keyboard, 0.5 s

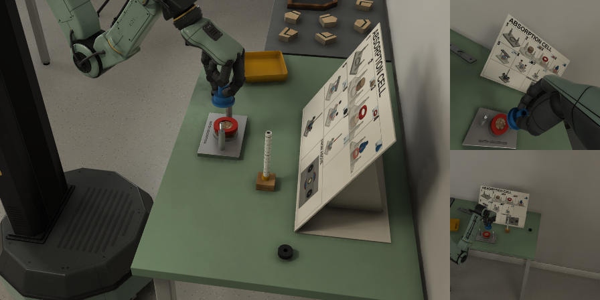R -10 687 1014, 0 100 0, 88 0 -47, 13, tips 20 38 149, 31 70 150, 9 69 150, -14 51 67. Camera 851, -1 66 76, 100 1 0

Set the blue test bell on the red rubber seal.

> d2 f65 w10 x12 middle -1 1 1
